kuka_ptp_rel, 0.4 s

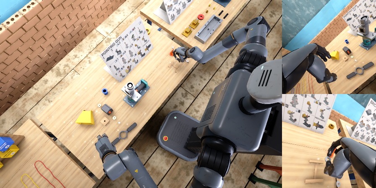R joints -6 79 -56 108 -11 -40 126, 389 -402 102, 5 13 -99, 82 -58 -3, 6, tips 17 29 108, 25 58 109, 6 44 65, -14 42 58. L joints -16 67 17 131 69 -68 8, 470 371 399, 0 0 -100, -94 34 0, 54, tips 17 -12 123, 27 -82 125, 6 -82 125, -13 -41 67. Torso joints 813. Base. Camera 323 307 1302, 14 -26 -96, -88 -47 0

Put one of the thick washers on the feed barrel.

R: PTP_REL {A1 6.04, A2 -7.23, A3 -0.90, A4 10.63, A5 7.43, A6 -21.23, A7 -4.65}
R: GRIP(0.0)
L: PTP_REL {A1 0.18, A2 0.07, A3 -0.20, A4 -0.19, A5 0.02, A6 0.05, A7 -0.03}
L: GRIP(53.8)
